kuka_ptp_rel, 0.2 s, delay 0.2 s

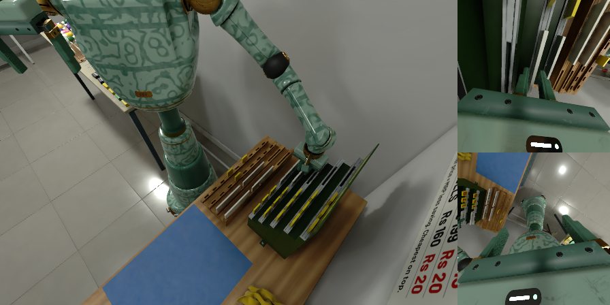R joints 122 25 -93 106 -96 112 -136, 342 -65 714, 0 0 -100, 0 -100 0, 110. L joints 1 45 5 60 73 -88 -41, 292 598 220, 0 0 -100, -67 -74 0, 20. Torso joints 711. Base. Camera 728 337 959, -57 -4 -82, -3 100 -3

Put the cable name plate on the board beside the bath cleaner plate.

R: PTP_REL {A1 0.00, A2 0.02, A3 0.01, A4 0.05, A5 0.00, A6 -0.01, A7 0.03}
L: PTP_REL {A1 -3.88, A2 2.43, A3 2.14, A4 7.46, A5 3.90, A6 -4.77, A7 5.62}
